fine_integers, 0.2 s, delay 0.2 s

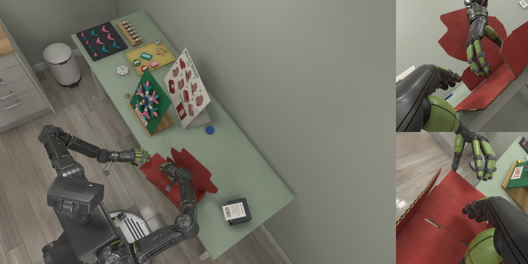R 461 55 886, 0 -2 -100, -22 98 -2, 96, tips 15 -12 123, 22 106 124, 4 106 125, -13 107 122, -28 105 102. L 384 219 867, 63 -42 -65, -54 36 -76, 96, tips 15 12 123, 21 -106 124, 4 -106 125, -12 -107 121, -28 -104 102. Base. Camera 171 -390 2444, 34 33 -88, 82 -57 10
46134,5520,88645,-3425,31218,-327,9600,1489,-1213,12295,2153,10562,12366,382,10611,12531,-1260,10658,12179,-2833,10466,10206,38397,21880,86693,-12035,22440,-10291,9600,1472,1209,12263,2074,-10568,12417,384,-10625,12535,-1205,-10720,12145,-2801,-10416,10234,0,0,0

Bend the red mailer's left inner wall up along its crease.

46184,5587,88318,-3436,31212,-339,9600,1483,-1140,12350,2146,10496,12416,387,10631,12528,-1254,10693,12187,-2797,10446,10224,38598,21384,86521,-12517,22061,-10115,9600,1477,1149,12316,2068,-10584,12448,386,-10591,12534,-1200,-10718,12148,-2765,-10480,10167,-2,0,0
